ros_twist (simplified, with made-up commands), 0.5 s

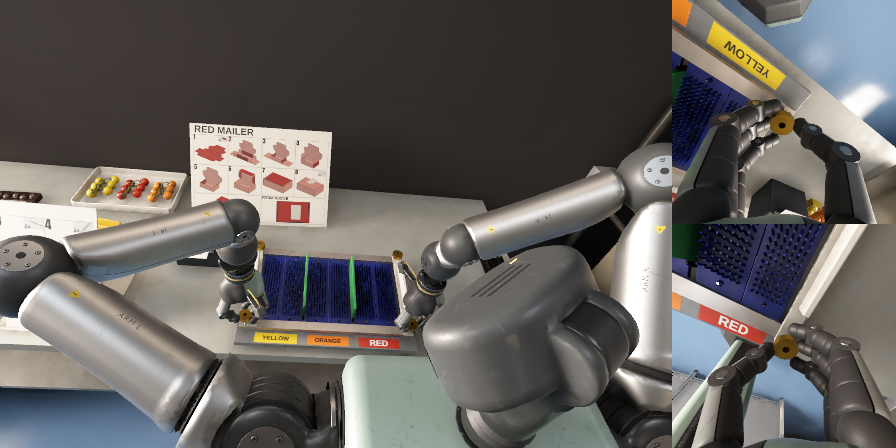R 389 -61 56, 2 -1 -100, 51 -86 2, 23, tips 0 -19 145, 23 14 145, 0 22 148, -23 13 146. L 397 335 56, 0 1 -100, -52 86 0, 23, tips 0 19 145, 23 -12 145, 0 -22 147, -23 -11 146. Base. Camera -83 214 806, 73 -9 -68, -2 -99 11

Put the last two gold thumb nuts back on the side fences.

right_twist: {linear: {x: 0.001, y: 0.000, z: -0.005}, angular: {x: 0.00, y: 0.00, z: 0.00}}
right_gripper: {position: 0.008}
right_thumb: {thumb_x: 0.000, thumb_y: 0.010, thumb_z: -0.003}
right_index: {index_x: 0.000, index_y: -0.004, index_z: -0.002}
right_middle: {middle_x: 0.000, middle_y: -0.002, middle_z: -0.002}
right_ring: {ring_x: 0.000, ring_y: -0.007, ring_z: -0.001}
left_twist: {linear: {x: 0.001, y: 0.003, z: -0.006}, angular: {x: 0.00, y: 0.00, z: 0.00}}
left_gripper: {position: 0.008}
left_thumb: {thumb_x: 0.000, thumb_y: 0.000, thumb_z: 0.000}
left_index: {index_x: 0.000, index_y: 0.000, index_z: 0.000}
left_middle: {middle_x: 0.000, middle_y: 0.000, middle_z: 0.000}
left_ring: {ring_x: 0.000, ring_y: 0.000, ring_z: 0.000}
cmd_vel: {linear: {x: 0.000, y: 0.000}, angular: {z: 0.000}}
